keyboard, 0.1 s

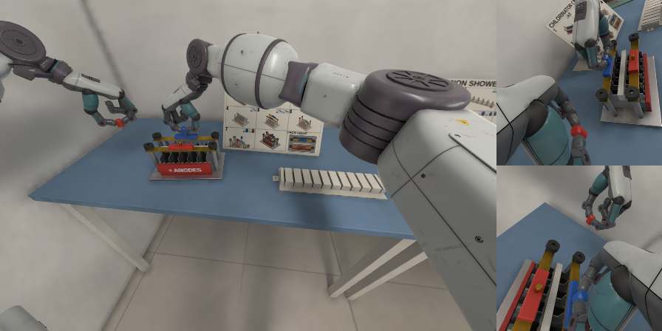R -229 298 537, 0 100 0, -98 0 20, 5, tips 25 39 133, 27 73 135, 9 56 78. L -443 265 533, -1 100 0, -79 0 -62, 6, tips 24 -38 133, 27 -73 135, 9 -56 79. Camera 431, 0 65 76, 100 0 0

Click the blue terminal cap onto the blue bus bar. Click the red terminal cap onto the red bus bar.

R> x5 L> x6
